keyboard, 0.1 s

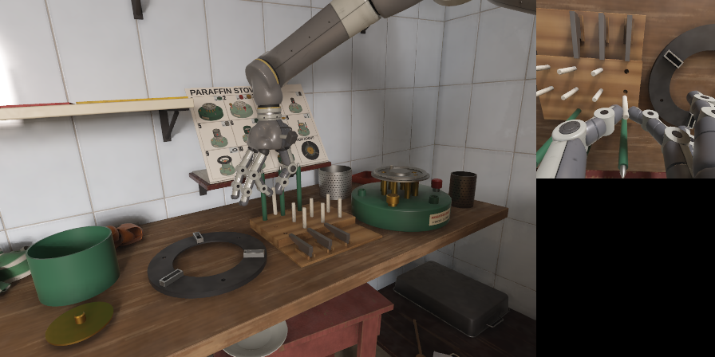R 0 219 737, 0 100 0, -88 0 -48, 5, tips 0 -15 175, 30 98 176, 0 13 177, -30 94 176. Base. Camera 355, -2 25 97, 100 6 0

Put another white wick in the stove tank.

> d4 r13 w1 x5
